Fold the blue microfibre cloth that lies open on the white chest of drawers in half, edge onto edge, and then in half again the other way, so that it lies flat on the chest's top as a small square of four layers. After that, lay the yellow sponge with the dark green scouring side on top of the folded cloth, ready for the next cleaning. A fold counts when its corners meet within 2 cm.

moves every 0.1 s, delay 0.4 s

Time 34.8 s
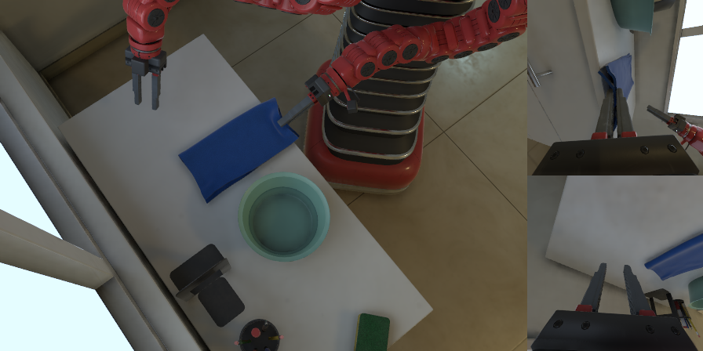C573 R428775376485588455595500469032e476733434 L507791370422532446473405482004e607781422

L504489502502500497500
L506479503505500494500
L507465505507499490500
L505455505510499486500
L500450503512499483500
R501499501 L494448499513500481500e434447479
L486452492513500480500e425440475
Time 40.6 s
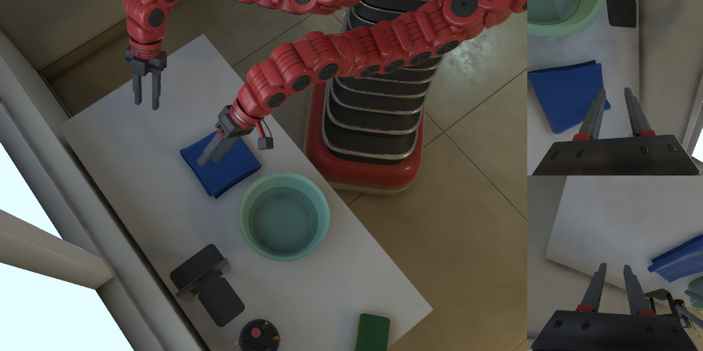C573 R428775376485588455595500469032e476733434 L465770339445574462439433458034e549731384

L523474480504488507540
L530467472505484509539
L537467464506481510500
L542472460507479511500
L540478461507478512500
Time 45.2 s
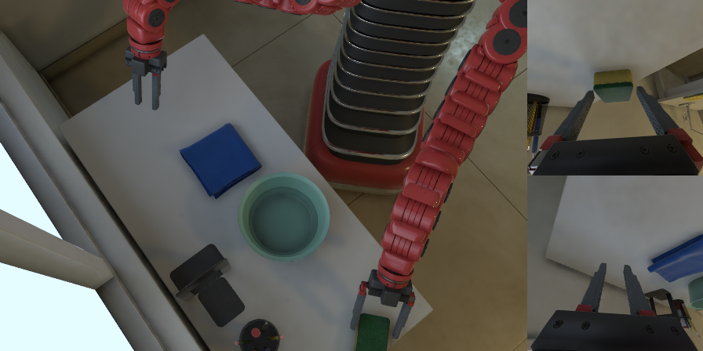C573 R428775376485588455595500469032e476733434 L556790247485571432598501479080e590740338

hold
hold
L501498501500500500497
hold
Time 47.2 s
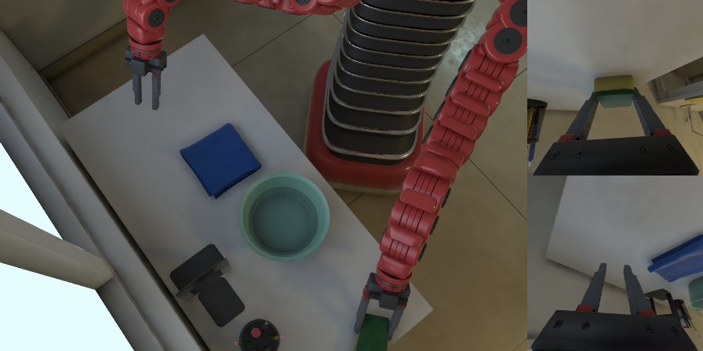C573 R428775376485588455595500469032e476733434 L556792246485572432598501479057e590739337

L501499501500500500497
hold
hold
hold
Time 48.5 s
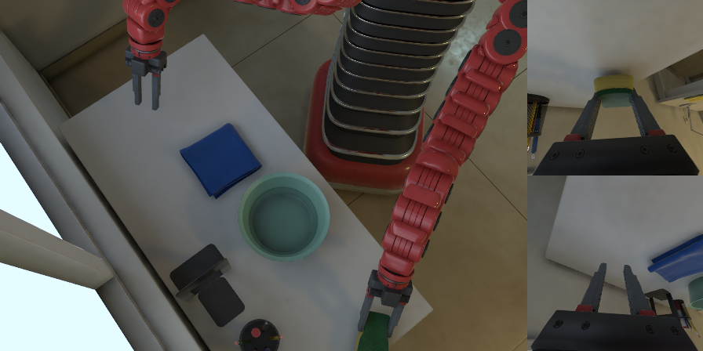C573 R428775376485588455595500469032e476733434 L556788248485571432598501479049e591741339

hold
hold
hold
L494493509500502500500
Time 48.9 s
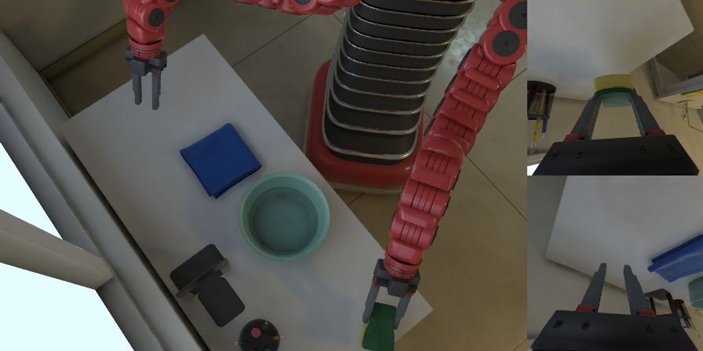C573 R428775376485588455595500469032e476733434 L557778252484571432598501479049e591740341

L486488518500504500500
L475480530500507500500
L467476540500509499500
L460470547499511499500
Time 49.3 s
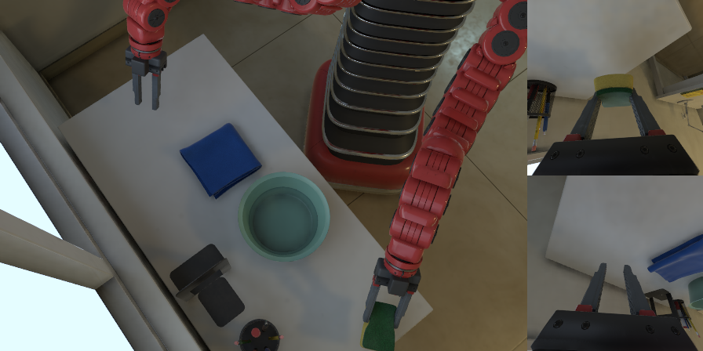C573 R428775376485588455595500469032e476733434 L557777252485572432598501479049e591740342

L456470551500512499500
L455471552500512500500
L454476554500512500500
L452480556500513500500
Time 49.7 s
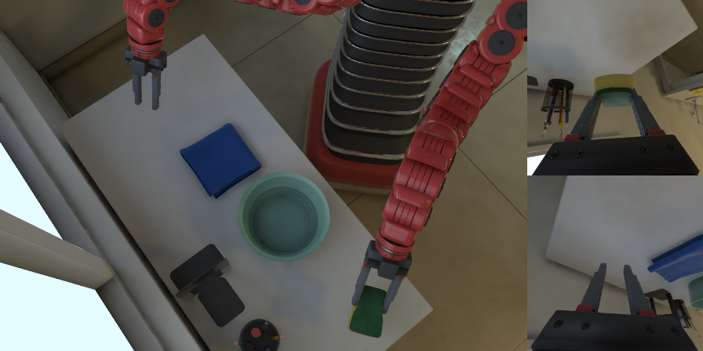C573 R428775376485588455595500469032e476733434 L549771262479571433596501471049e588740346

L451485558500514499500
L450489558500514499500
L451494558501514499500
L450497558501514500500
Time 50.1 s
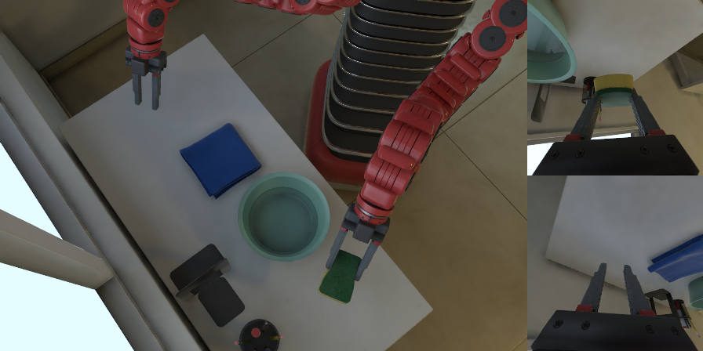C573 R428775376485588455595500469032e476733434 L535763278471571436591500459049e581739356

L450497559500514500500
L450498559500514500500
L451498558500514500500
L451500558500514500500
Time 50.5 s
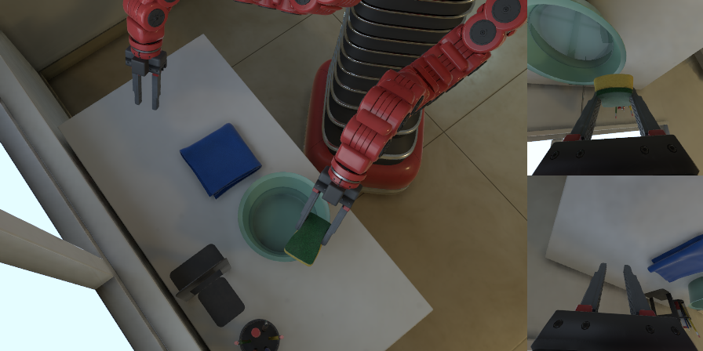C573 R428775376485588455595500469032e476733434 L519760297462571441584500445049e573739367

L451502559500515500500
L452509558500514500500
L454517556500514500500
L458530552500512500500
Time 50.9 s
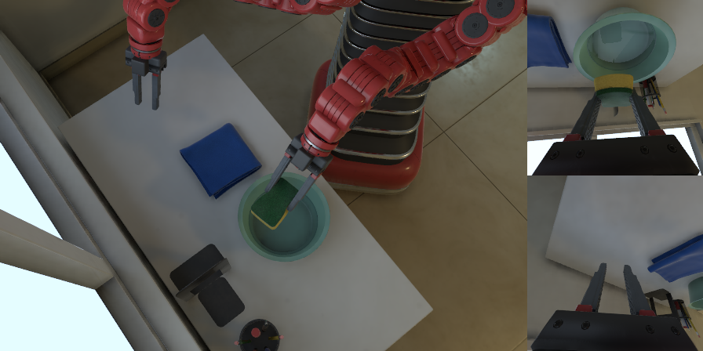C573 R428775376485588455595500469032e476733434 L503760316453572448574500433049e566739377

L462539547500511501500
L469543538500509501500
L476544531500508501500
L484538521
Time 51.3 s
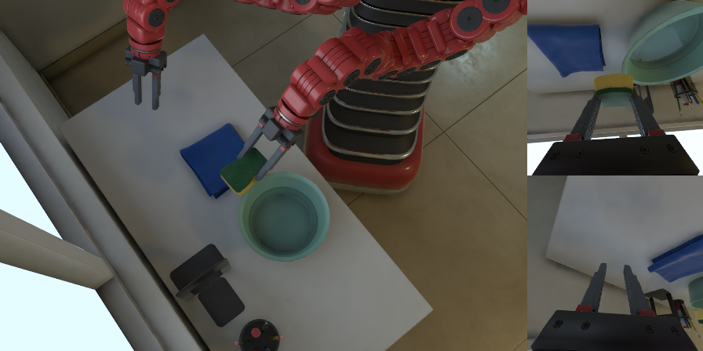C573 R428775376485588455595500469032e476733434 L487763334446572456563499422049e560739387

L491533514
L497528508
L499523503
L501517501500501500500
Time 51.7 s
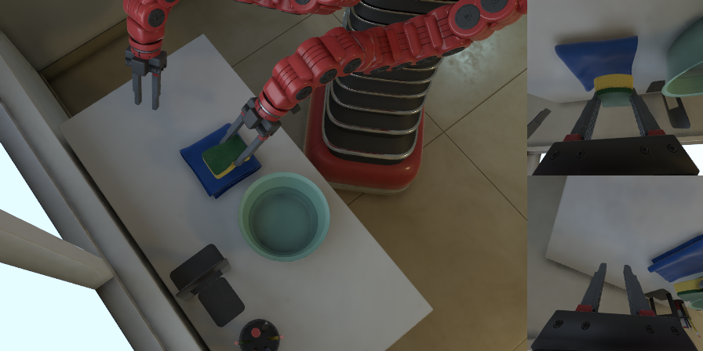C573 R428775376485588455595500469032e476733434 L477777346442572461555499416049e558744394

hold
L502503501
hold
hold
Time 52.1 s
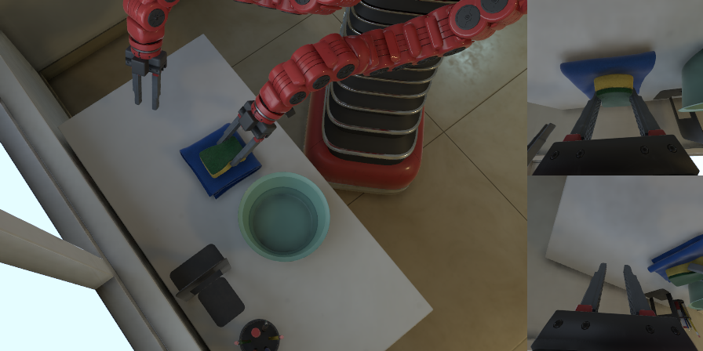C573 R428775376485588455595500469032e476733434 L475786349441572462554499416049e559749395

hold
L501500501500500500524
L501499501
hold
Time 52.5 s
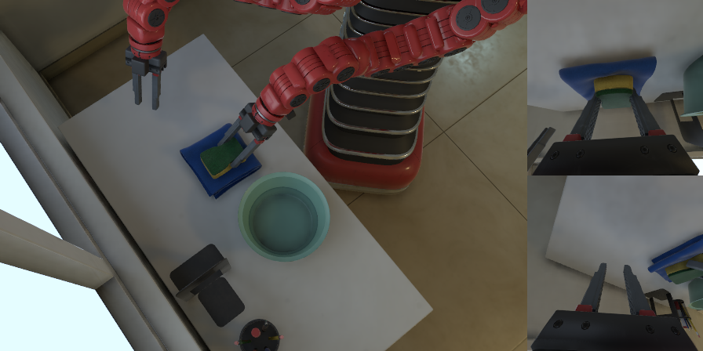C573 R428775376485588455595500469032e476733434 L475788349441571462553499415049e560750395

hold
hold
hold
hold
hold
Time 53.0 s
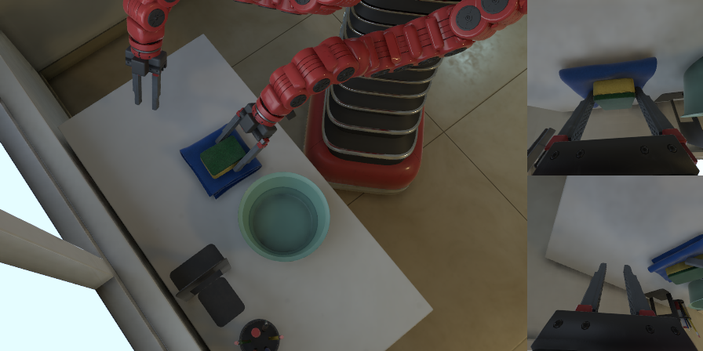C573 R428775376485588455595500469032e476733434 L475788349441572463553499415073e560750395

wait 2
L502494501500500500503
L505486503
L509476506
L514468510
L521462514
L528459518
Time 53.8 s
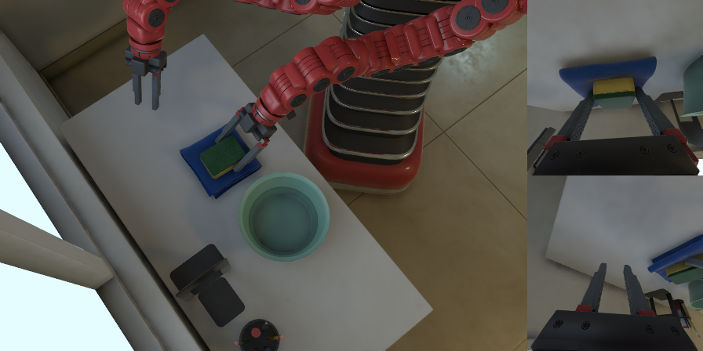C573 R428775376485588455595500469032e476733434 L475787349441572463553499415076e560750395

L534459522
L538461524e511495520
L536467522
L529472519
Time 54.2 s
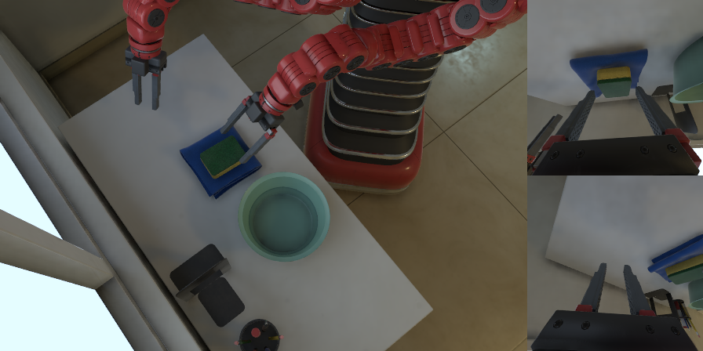C573 R428775376485588455595500469032e476733434 L480778352441571463553500415076e561748398

L520480513
L512488508
hold
hold
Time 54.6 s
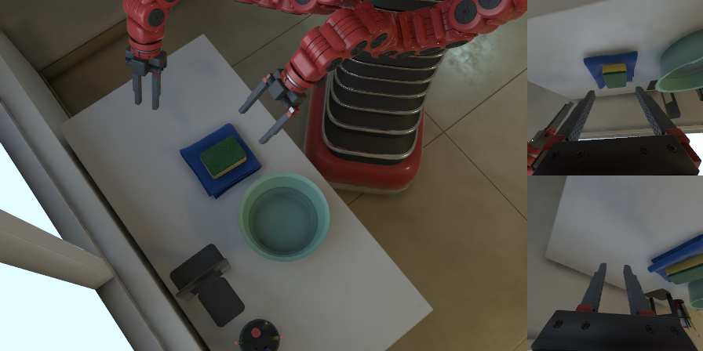C573 R428775376485588455595500469032e476733434 L492766359440571463553500415076e565747405

hold
hold
hold
hold
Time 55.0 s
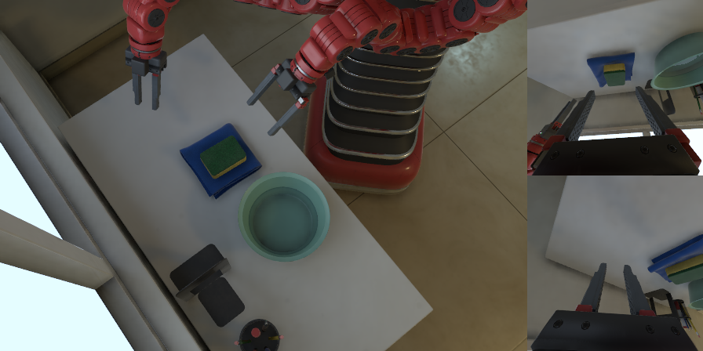C573 R428775376485588455595500469032e476733434 L495762361441571463553499415076e566746408

hold
hold
hold
hold
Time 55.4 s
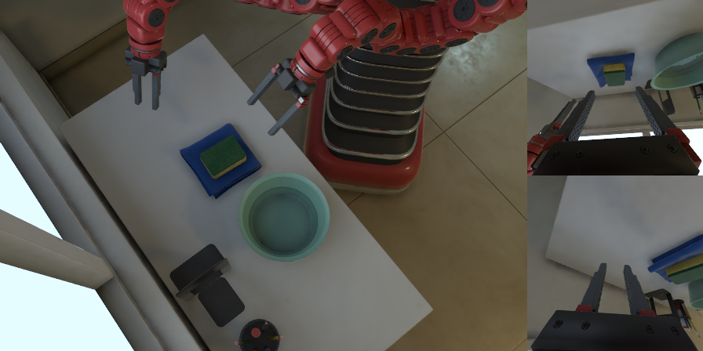C573 R428775376485588455595500469032e476733434 L495762361441572463553499415076e566746408

hold
hold
hold
hold
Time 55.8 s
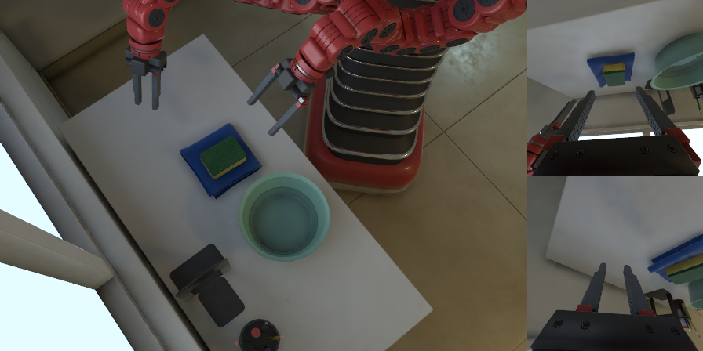C573 R428775376485588455595500469032e476733434 L495762361441572463553499415076e566746408

done
